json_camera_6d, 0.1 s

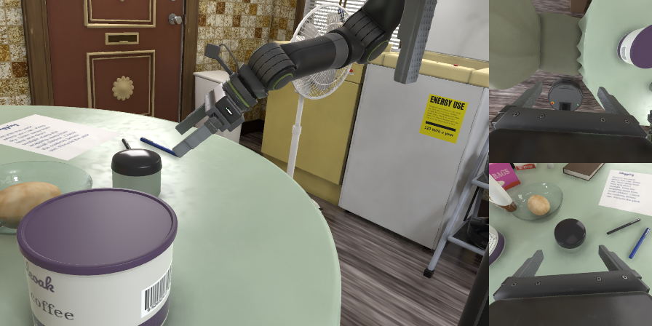R -116 -47 786, -79 59 17, -10 -39 91, 110. L 162 -50 268, -9 92 39, -72 -33 61, 110. Camera 386, 10 -92 -39
{"right": {"position": [-0.116, -0.047, 0.786], "rotation": [-0.608, -0.701, -0.372, -0.104, -0.394, 0.913], "gripper": 0.110}, "left": {"position": [0.162, -0.050, 0.268], "rotation": [-0.686, 0.222, -0.693, -0.721, -0.332, 0.608], "gripper": 0.110}}

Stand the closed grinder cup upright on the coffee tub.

{"right": {"position": [-0.145, -0.020, 0.794], "rotation": [-0.609, -0.701, -0.372, -0.104, -0.394, 0.913], "gripper": 0.110}, "left": {"position": [0.162, -0.051, 0.268], "rotation": [-0.686, 0.221, -0.693, -0.722, -0.331, 0.608], "gripper": 0.110}}
